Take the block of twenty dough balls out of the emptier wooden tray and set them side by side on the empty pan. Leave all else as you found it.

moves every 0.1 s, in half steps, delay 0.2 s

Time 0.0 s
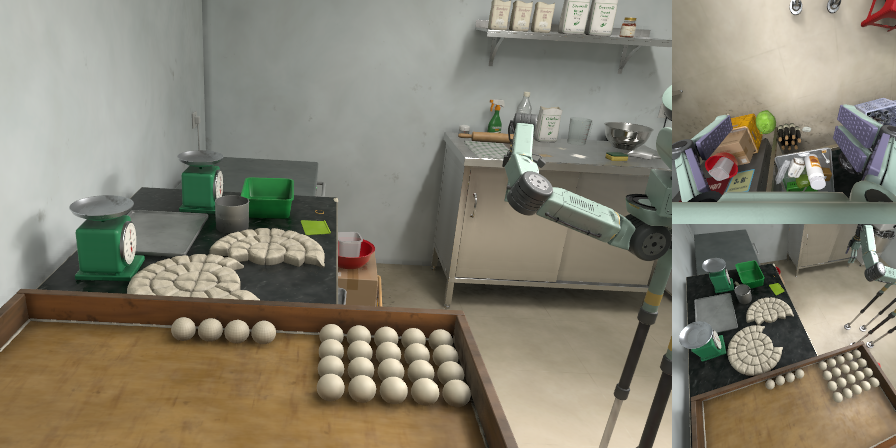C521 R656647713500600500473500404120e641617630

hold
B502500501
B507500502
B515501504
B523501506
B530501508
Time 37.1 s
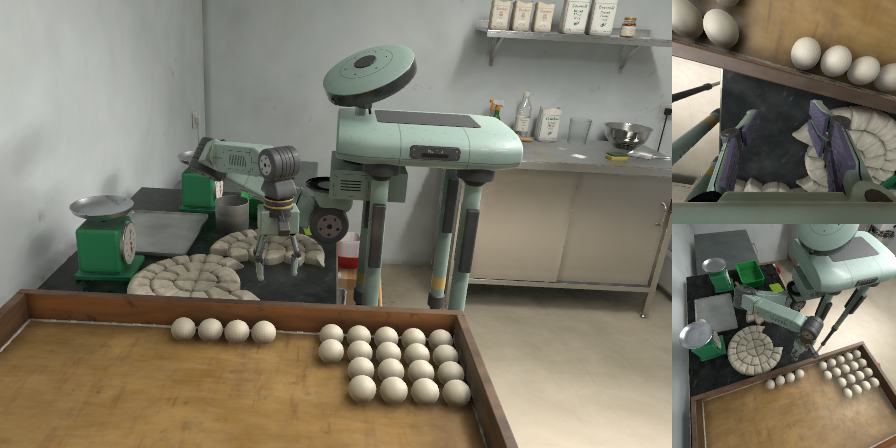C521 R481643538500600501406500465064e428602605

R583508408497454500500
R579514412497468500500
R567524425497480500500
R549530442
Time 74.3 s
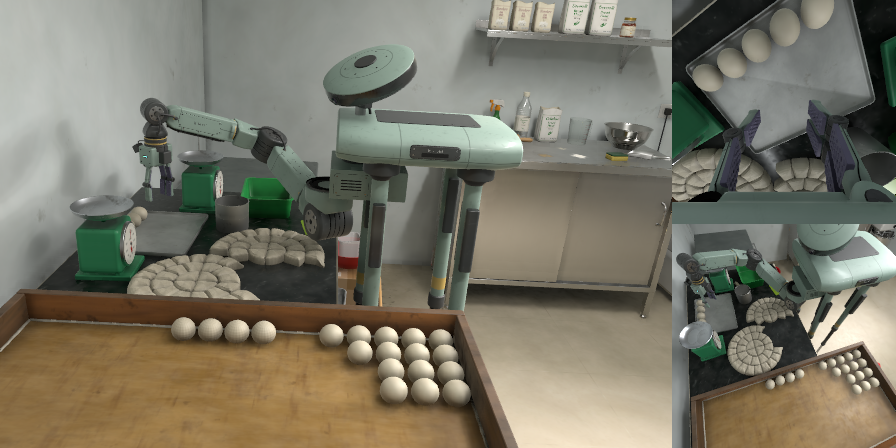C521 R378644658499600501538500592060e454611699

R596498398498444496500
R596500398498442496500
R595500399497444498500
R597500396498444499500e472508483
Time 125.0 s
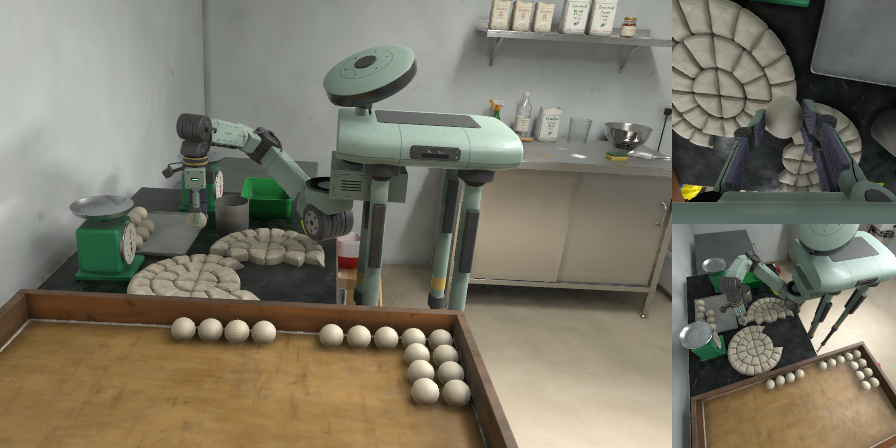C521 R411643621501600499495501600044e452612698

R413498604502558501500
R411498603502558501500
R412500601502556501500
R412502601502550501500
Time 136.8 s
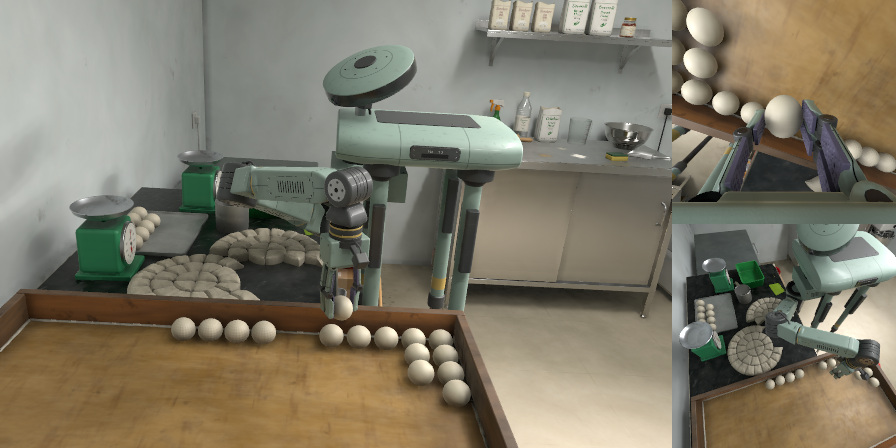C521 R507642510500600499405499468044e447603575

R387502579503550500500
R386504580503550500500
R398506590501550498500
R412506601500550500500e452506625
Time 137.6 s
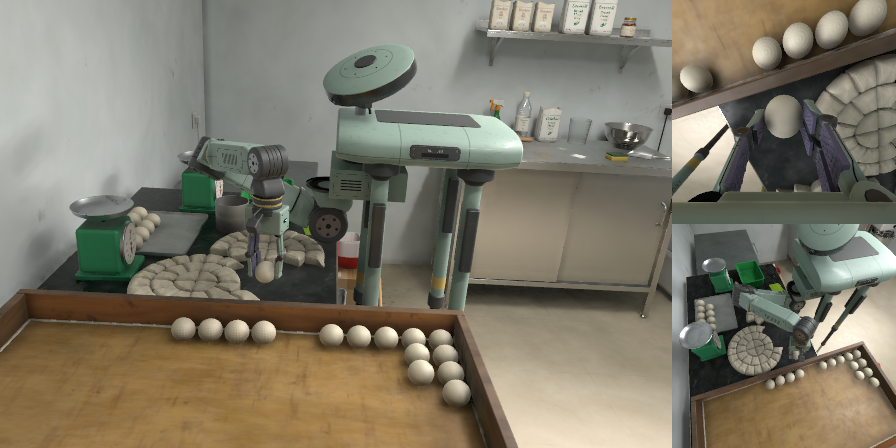C521 R467643549500600499407500537044e423603626

R421500613503550500500e506524637
R421502613503550500500
R418504614500550500500
R419504612500548500500
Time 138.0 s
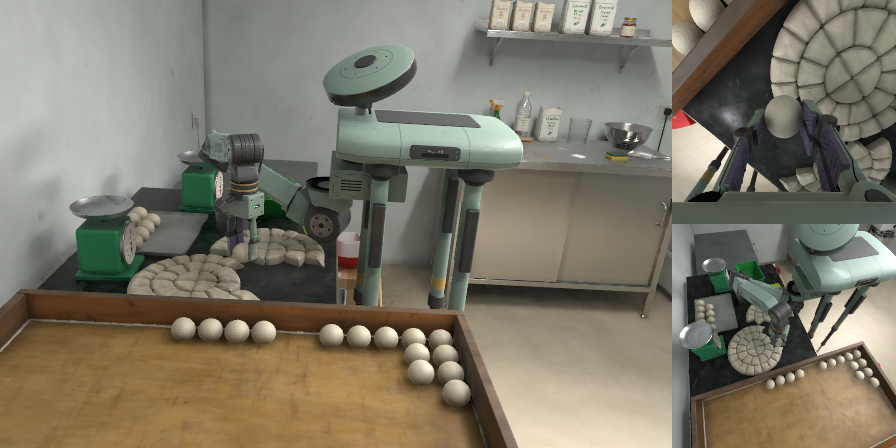C521 R450643573500600499427500568044e425608656

R417502615503550500500e555520625
R422500612503550500500e573500614
R423500610502550501500e576502601
R422500609502550501500e573506585
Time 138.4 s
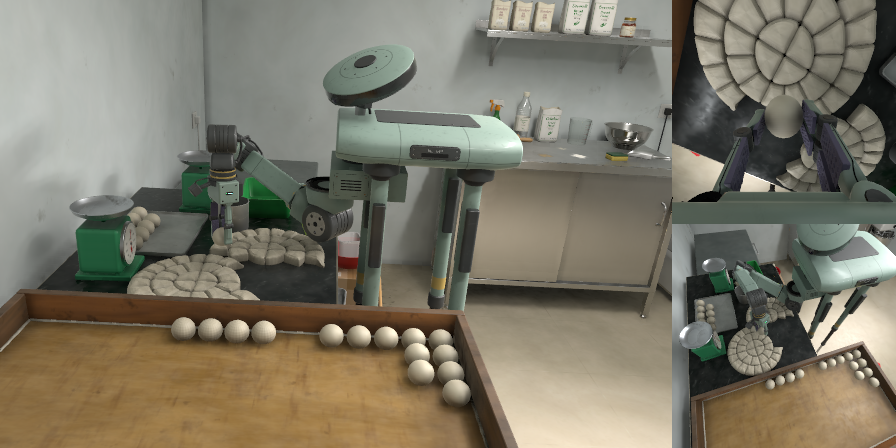C521 R434644596501600499455501589044e436612682

R419500609502550501500e581488572
R419500606502548501500e575484557
R419498606502548501500
R412498611500550500500
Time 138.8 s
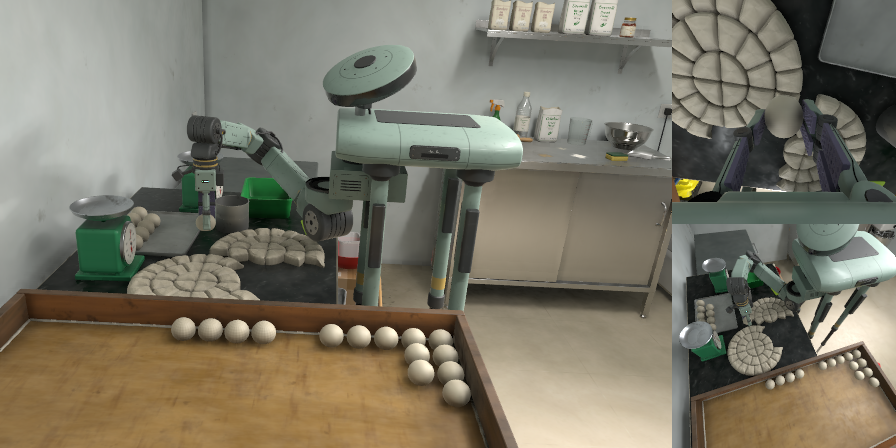C521 R418644619500600499488501599044e452611698

R410498615500550500500
R414498616502550501500
R414500618502552501500
R417500615502550501500
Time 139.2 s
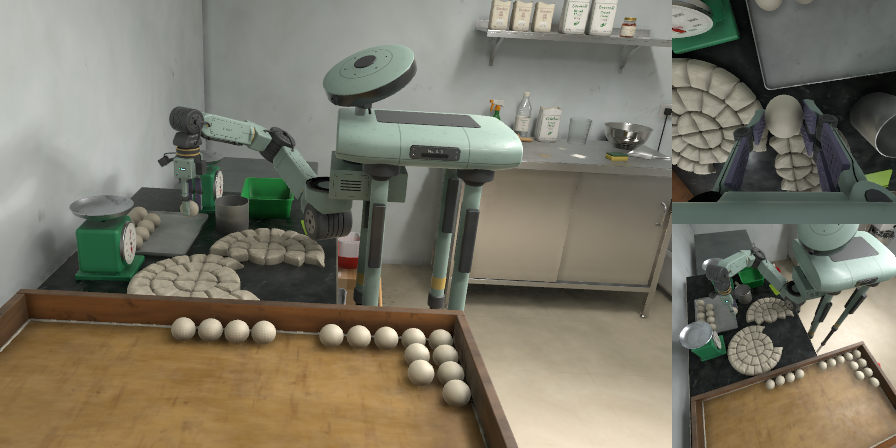C521 R401643642501600499524501597044e460612703

R416500612502548501500
R420500608503546502500
R421504603503540502500
R423510597502530501500
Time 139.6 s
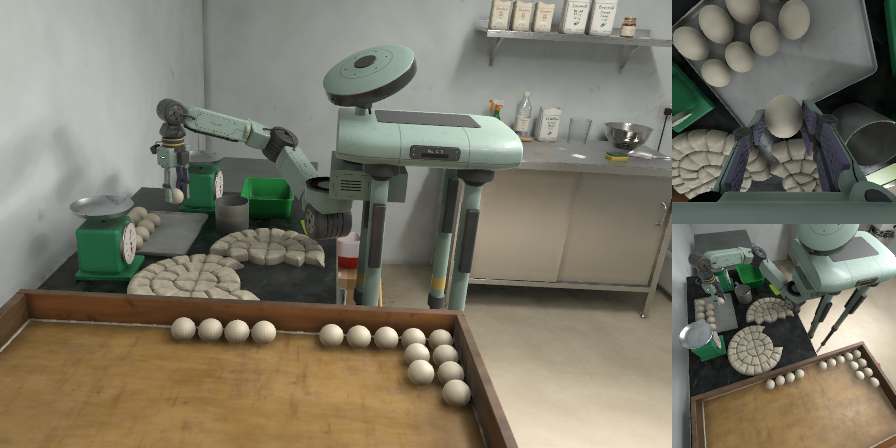C521 R384643666501600499556500583044e461612703

R427522593502522501500
R434534583502514501500
R444546571
R455554557503502502500
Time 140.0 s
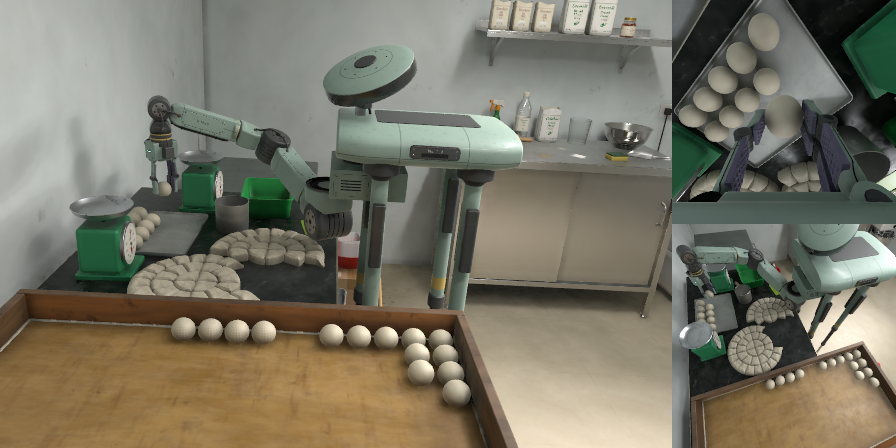C521 R370647685501600499569500572044e454614700

R471564533
R486568514
R493566502
R496554499
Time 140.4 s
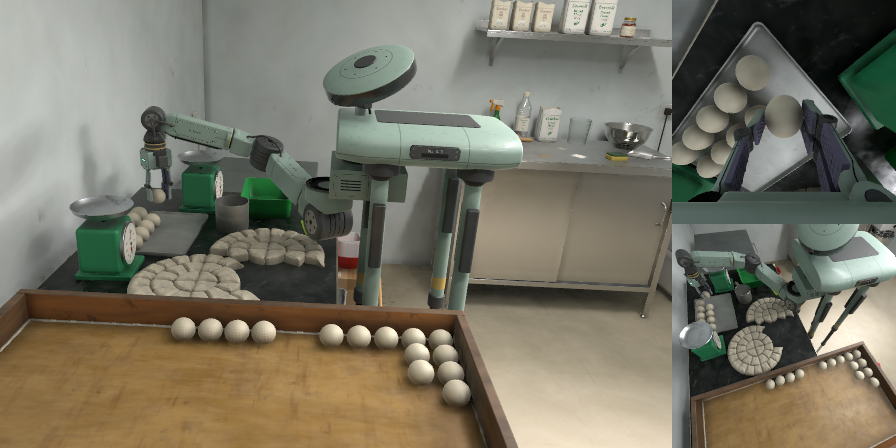C521 R364659694501600500570500572044e451620701

R495546493
R495538493
R495528496
R498520499500500500516
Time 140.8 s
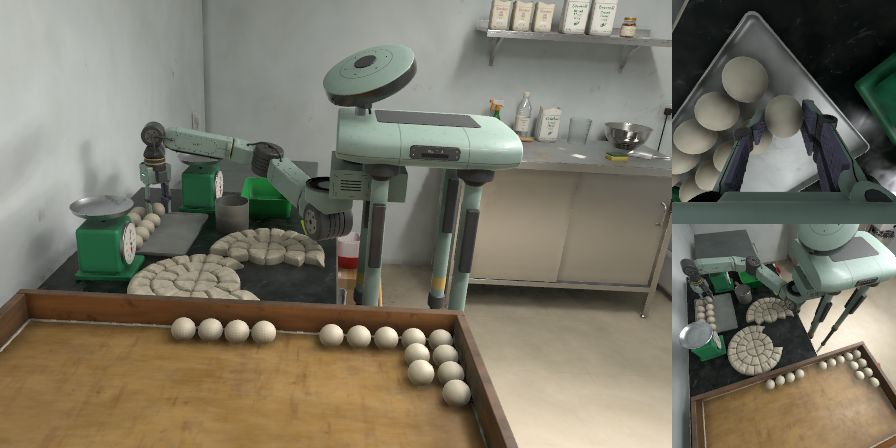C521 R363669693500600500570500572044e451625702

R498510499
R500504500
hold
hold
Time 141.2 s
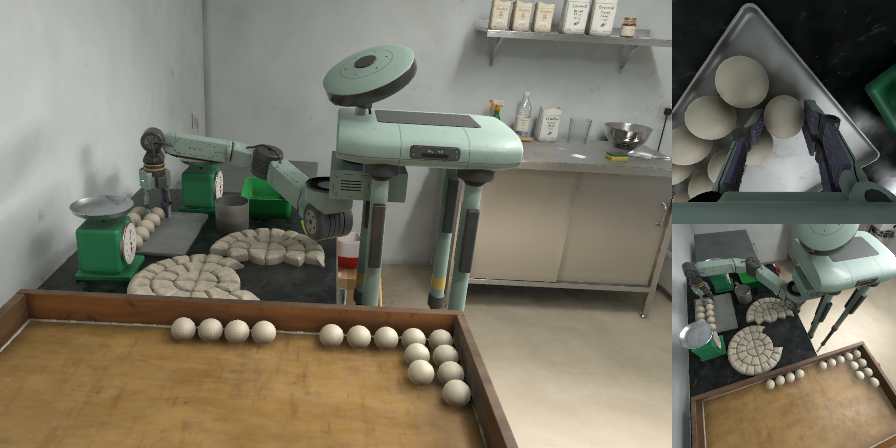C521 R363672693500600500570500572056e451626703

hold
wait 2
R497462500
R500422497
R513392480e500454484
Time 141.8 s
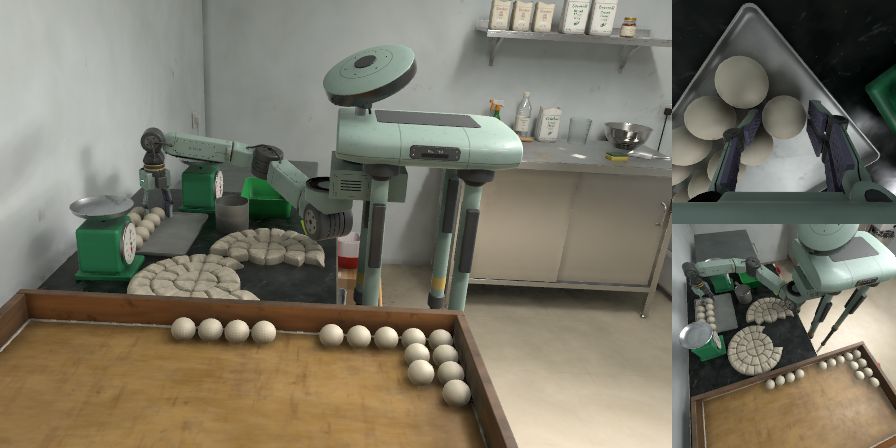C521 R363672693500600500570500572060e451625702

R532392459
R549406432500494500500
R564430413500488500500
R577458403498478499500
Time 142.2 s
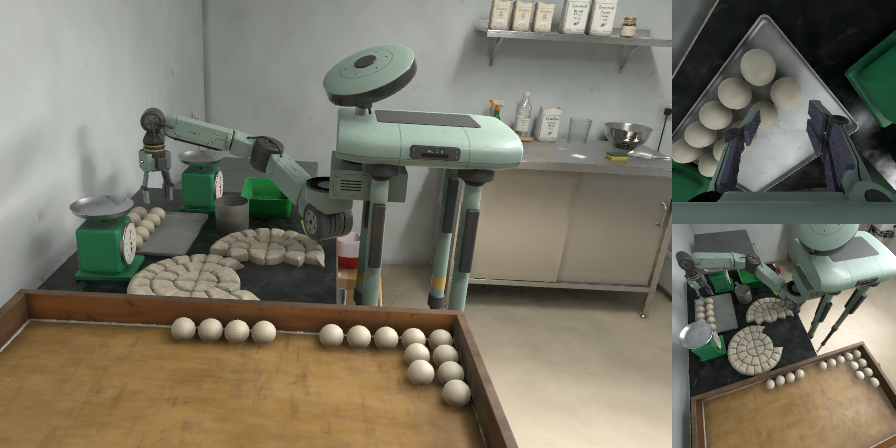C521 R367651687500600500570500572060e453615700

R584478400498468499500
R586494397500458497500
R583500395500454497500
R583502392498450499500
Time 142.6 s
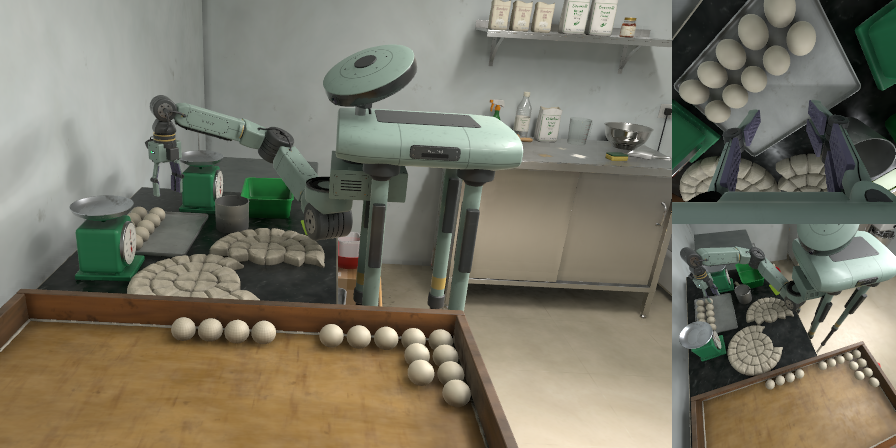C521 R382642667499600500555500583060e460612703

R583500392497448498500
R584500393498448496500e482510494
R586502392498450496500e473506486
R585506389498448499500
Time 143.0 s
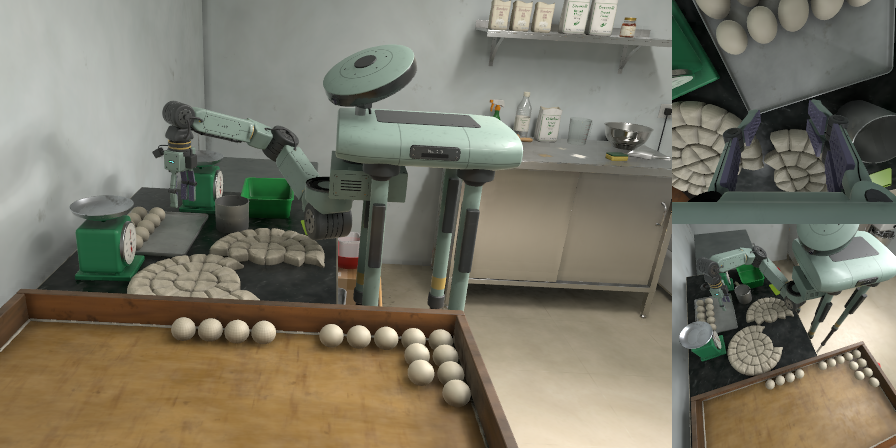C521 R399642644499600501523500597060e460612703

R584506390498448499500
R579506394498448499500
R576506394500448497500
R579504394500448497500
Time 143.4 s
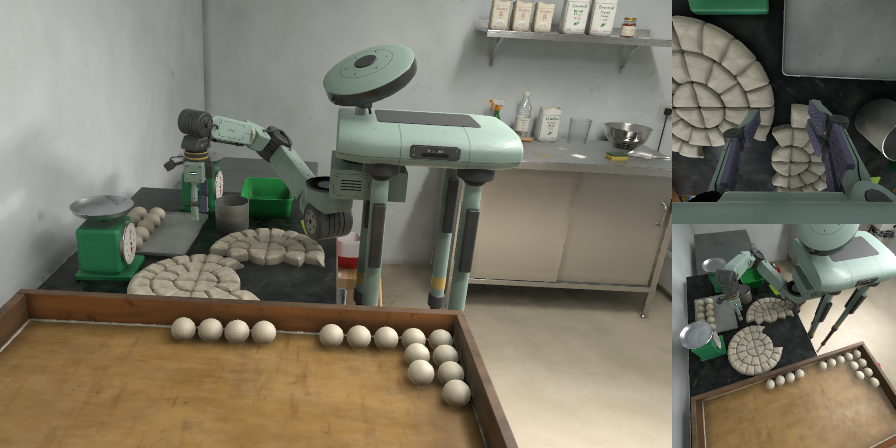C521 R416643622499600501486499599060e453610697

R583502392497450498500
R584500390497450498500
R584500390498450499504
R589502394498448499500e444478397
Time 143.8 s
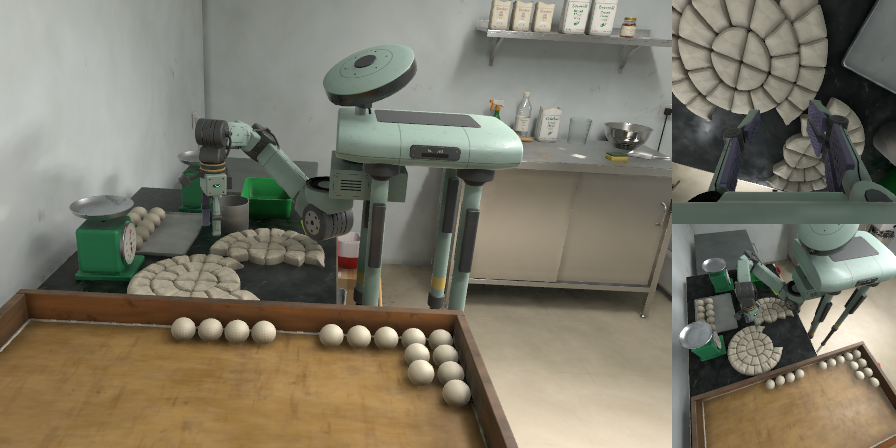C521 R432643600499600501452499587060e441605683

R592502399498448499500e436498384
R597500403497448498500e438508369
R603498405498448496500e456496366
R609500410500448497500e462504351
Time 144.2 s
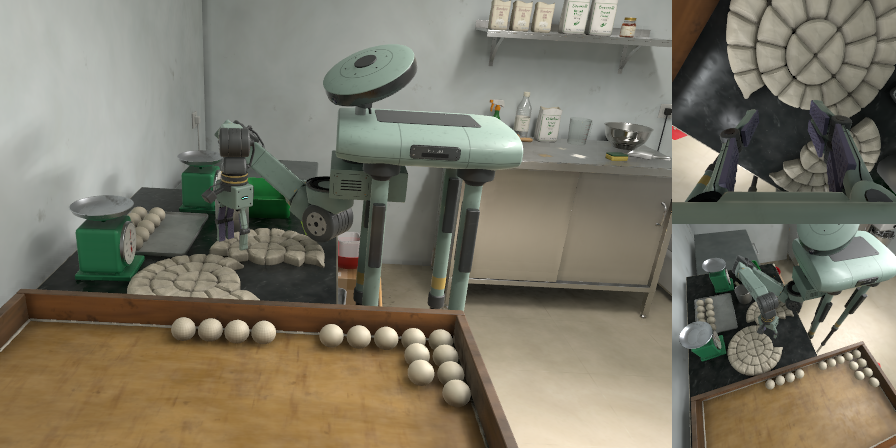C521 R450643578499600501424499564064e429603660

R608502415498448499500e475506348
R608504415498448499500e492500349
R607502416498448499500e504512340
R608502415498448499500e520516340
